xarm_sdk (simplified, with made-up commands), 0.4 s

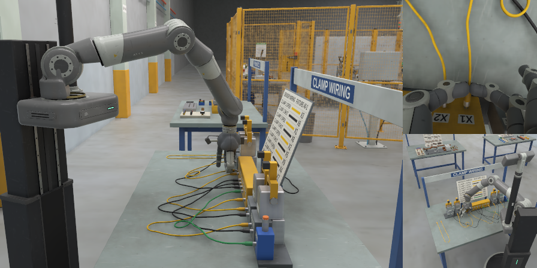R 453 509 896, -3 3 -100, -44 90 4, 0, tips 0 -13 158, 30 95 176, 0 8 160, -30 94 176. Base. Camera 933 -948 1409, -37 90 -22, 92 38 0
arm.set_servo_cartesian([453.5, 509.2, 896.3, 177.5, -0.6, -153.6])
arm.set_gripper_position(0)
arm.move_thumb(0.0, -12.8, 158.0)
arm.move_index(30.3, 94.7, 176.3)
arm.move_middle(0.0, 8.4, 159.9)
arm.move_ring(-30.3, 94.3, 176.0)
base.move(0.0, 0.0, 0.0)

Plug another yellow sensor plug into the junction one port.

arm.set_servo_cartesian([461.0, 513.4, 902.1, 177.2, 2.5, -153.7])
arm.move_thumb(0.0, -0.4, 149.4)
arm.move_index(30.3, 94.8, 176.2)
arm.move_middle(0.0, -10.8, 146.9)
arm.move_ring(-30.3, 95.3, 176.0)
